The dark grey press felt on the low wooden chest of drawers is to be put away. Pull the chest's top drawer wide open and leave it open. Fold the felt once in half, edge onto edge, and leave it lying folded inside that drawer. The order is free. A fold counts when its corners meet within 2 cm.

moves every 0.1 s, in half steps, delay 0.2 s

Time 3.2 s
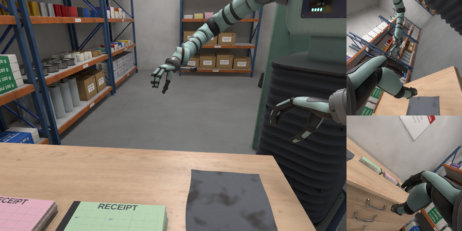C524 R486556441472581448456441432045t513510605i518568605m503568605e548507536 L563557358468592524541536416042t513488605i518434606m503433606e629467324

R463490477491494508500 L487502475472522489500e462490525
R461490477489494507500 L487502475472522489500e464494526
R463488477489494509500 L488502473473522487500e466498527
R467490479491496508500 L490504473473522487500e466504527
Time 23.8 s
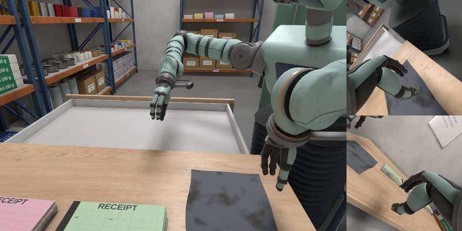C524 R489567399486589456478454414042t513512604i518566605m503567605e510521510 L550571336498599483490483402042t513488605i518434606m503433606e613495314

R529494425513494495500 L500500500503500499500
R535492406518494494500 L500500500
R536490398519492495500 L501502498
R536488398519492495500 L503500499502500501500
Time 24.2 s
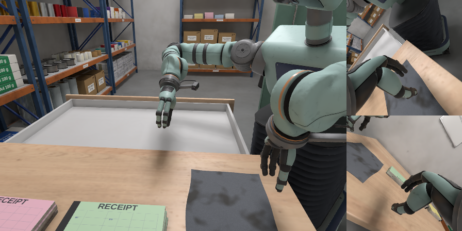C524 R495567385490593464480463409042t513512604i518566605m503567605e502532499 L550572336499599484490484402042t513488605i518434606m503433606e612496314

R538490399517494496500 L502498501
R536490398517494496500 L502498501
R533492399519494495500 L502500501
R527500403519496495500 L502500501
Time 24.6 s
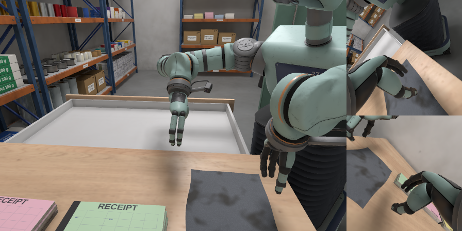C524 R504566363495598479485478404042t513512604i518566605m503567605e495541471 L550572336498599485490485402042t513488605i518434606m503433606e612497314

R516512416519498495500 L502498501502500501500
R506520433517500496500 L499498502
R500522454512500498500
R496516474507502499500 L501498503501500498500
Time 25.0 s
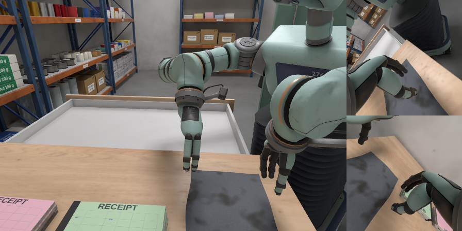C524 R510568344499600495488495401042t513512604i518566605m503567605e498539443 L550573335498599486490485402042t513488605i518434606m503433606e612497313

R495506491
L502498501
hold
hold
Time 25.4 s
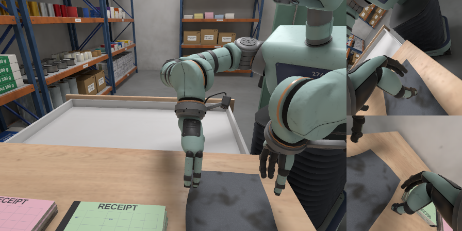C524 R510572339500600501488501401042t513512604i518566605m503567605e501539434 L550573335499599486490486402042t513488605i518434606m503433606e612497314

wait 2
L501496503
R499496502
L501496503
R501496503
hold
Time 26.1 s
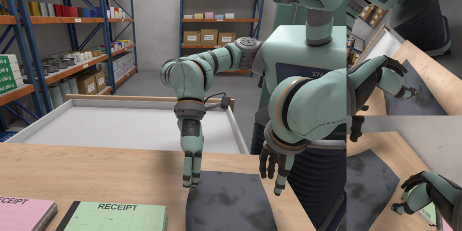C524 R509572339500600500488500401042t513512604i518566605m503567605e501539435 L549573335499599486490486402042t513488605i518434606m503433606e611497314

hold
R504506502 L500504500502500501500
R508518501500498500500 L500514500506500500500
R511532500 L500528500512500498500
R515542500 L499538497516500498500
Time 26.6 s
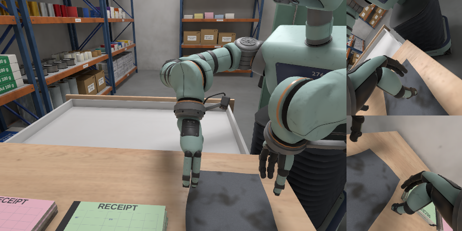C524 R509572339500600500488500401042t513512604i518566605m503567605e501540435 L549574335499599487490487401042t513488605i518434606m503433606e611498313

R515548500 L499544497515500500500
R513546501500498500500 L500544500511500500500
R507536503 L502536501
R503524503 L502524501503500499500
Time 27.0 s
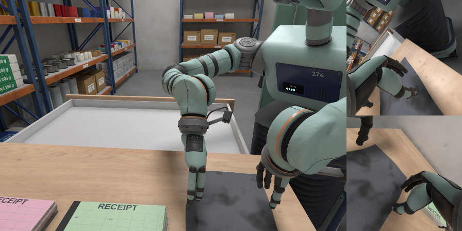C524 R512582339500600500488500401042t513512604i518566605m503567605e502545435 L549582335499600497490497401042t513488605i518434606m503433606e610506311

R502512501 L501510503
hold
hold
hold
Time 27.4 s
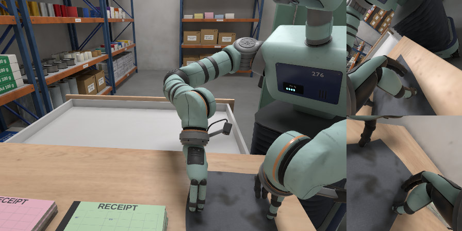C524 R513588339500600500489500401042t513512604i518566605m503567605e503549435 L549588335500600501489501401042t513488605i518434606m503433606e608511311

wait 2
R501498503 L502500501
R501500503 L502502501
L501502503
R502498501 L501502503
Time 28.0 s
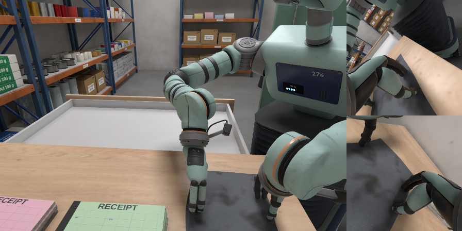C524 R512589339500600500489500401042t513512604i518566605m503567605e503549435 L549589335500600500489500401042t513488605i518434606m503433606e608511311

R502498501 L502502501
R502500501 L502504501
hold
hold
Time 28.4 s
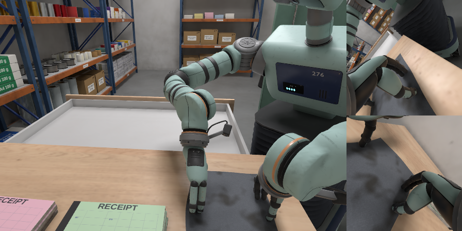C524 R513589339500600500489500401042t513512604i518566605m503567605e503549435 L548589335500600500490500401042t513488605i518434606m504433605e608511311

hold
R501500503 Lt499499499
Rm501499500 Lm500501499
hold
R500500500 Lm500501500
Li500500499
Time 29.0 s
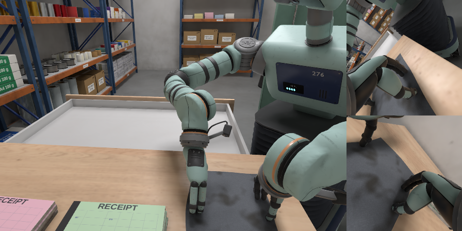C524 R513589339500600500489500401042t513513604i518566605m503567605e503550435 L548589335500600500490500401042t513488604i518434605m504434605e608512311

hold
R501500503m500500501 Lm500499500
hold
Rt500501500i500499500m500499500 Lt500498501i500501501m500501501
R502502501t500505500i500495500m500495500 Lt500495501i500504501m500504501
hold
Lt500495500i500505500m500505500
Rt500504500i500496500m500496500 Lt500495500i500505500m500505500
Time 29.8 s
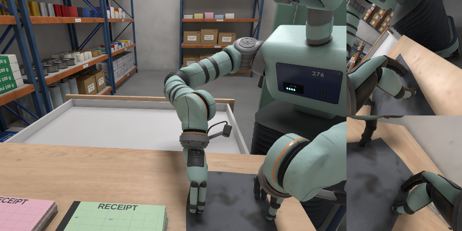C524 R513589339500600500489500401040t513513604i518565605m504565605e503550435 L548589335500600500490500401040t513487604i518434605m504435605e608512311

Rt500504500i500496500m500496500 Lt500495500i500505500m500505500
Rt500504500i500496500m500496500 Lt500495500i500505500m500505500
R499504502t500504500i500496500m500496500 Lt500494500i500506500m500505500
Rt500505500i500496500m500496500 L504504502500500500500t500494500i500506500m500505500
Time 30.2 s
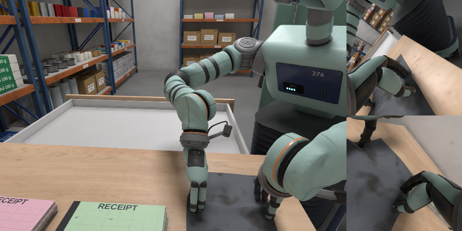C524 R513589339500600500489500401031t513516604i518560605m504560605e503550435 L548589335500600500490500401031t513484605i518440605m504440605e608512311

Ri500496500m500496500 Lt500493500i500506500m500505500
R502502501t500505500i500496500m500496500 L502504501t501493500i500506500m500505500
Rt500506500i500496500m500496500 Lt501493500i500506500m500505500
Rt500506500i500496500m500496500 Lt500492499i500506500m500505500
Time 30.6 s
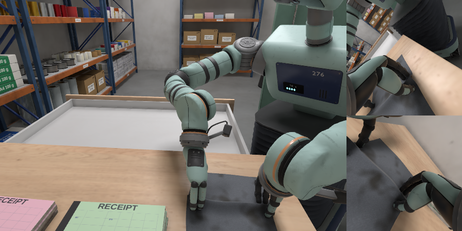C524 R513589339500600500489500401025t513518605i518556605m504555605e503550435 L549589335499600500490500401021t512480605i518446606m504446605e608511311

Rt500506500i500495500m500496500 Lt500492499i500506500m500505500
Rt500506499i500495500m500496500 L502502501t500492500i500507500m500506500
R499502502t500507499i500495500m500496500 L502502501t500494500i500507499m500506500
Ri500495500m500496500 L502504501t500494500i500507499m500506500
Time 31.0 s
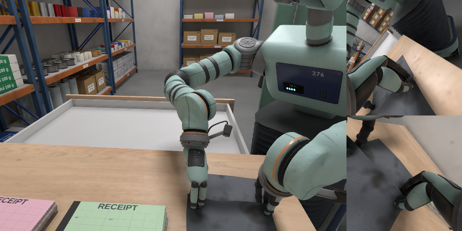C524 R513589339500600500489500401016t512523605i518551605m504551605e503550435 L548589335499600500490500401008t512473605i518453606m504452606e608511311

Rt500505500i500495500m500496500 Lt500492499i500506498m500506499
Rt500504500i500495500m500496500 Lt500495499i499504499m500503499
Rt500504500i500494499m500495500 Lt501485495i499510496m500505497
Rt500505500i500494498m500495500 L503504499t502478492i498515494m501508496
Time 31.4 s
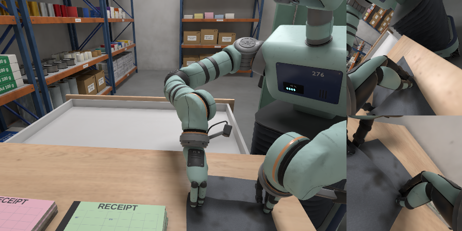C524 R513589339500600500489500401005t513529604i518546606m504546605e503550435 L548589335499600500490500401001t512470606i518457606m503457606e608511311

R500504500t500506500i500496499m500495500 Lt503474489i497518492m501509495
Rt500504499m500499499 Li497517492
R501504503t501513496i499491497m500496498
Rt502521492i498486494m500493496 L502504501
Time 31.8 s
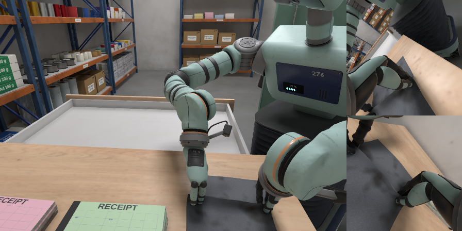C524 R513589339500600500489500401000t513529605i518543606m504542606e503550435 L548589335499600500490500401000t512470606i517458605m504457606e608511311

R499502502t502524490i498484493m500492496
hold
Rt502524490
Ri498485493
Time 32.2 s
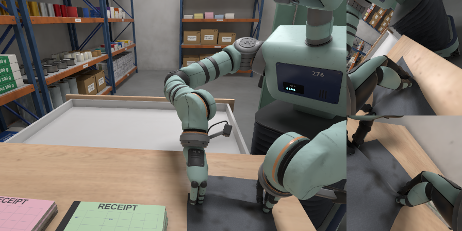C524 R513589339500600500489500401000t513530605i518541605m503540605e503550435 L548589335499600500490500401000t512469605i518458606m505457606e608511311

hold
R499504502500500500500
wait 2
R499488502497500501500t502522491i498486493 L504488500498500499500t503477491i498515493m499509496
R498470504495500502500t502519493i498488495m502495498 L504470502494500500500t502480492i498513494m499508496
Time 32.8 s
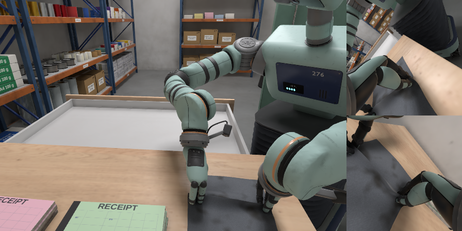C524 R513589339500600500489500401000t513530605i518541605m502540605e503550435 L548589335499600500490500401000t512469605i518458606m505457606e608511311

R498448504491500501500t501517494i498489495m501496498 L503450503488500502500t502482494i498512495m500507497
R500434504488500502500t501515495i499490496 L507436505486500503500t502484495i499511496
R500422504486500503500t501514495i499491496m500497498 L507424505481500503500t502485495i499510496m501506497
R498416504484500502500t501513496 L505418504478500502500t503486495
